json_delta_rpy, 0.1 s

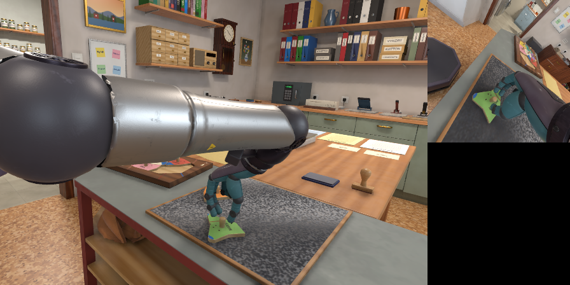R 433 -311 50, 0 1 -100, 18 98 1, 26, tips 15 26 124, 24 67 126, 6 67 126, -10 41 66, -21 39 60. Camera -14 -565 330, 82 53 -24, 55 -83 5

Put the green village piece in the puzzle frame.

{"arm": {"position": {"x": -0.3, "y": 0.9, "z": -2.6}, "grip": 0.21, "ring": {"ring_x": 0.0, "ring_y": -1.0, "ring_z": -0.1}}}
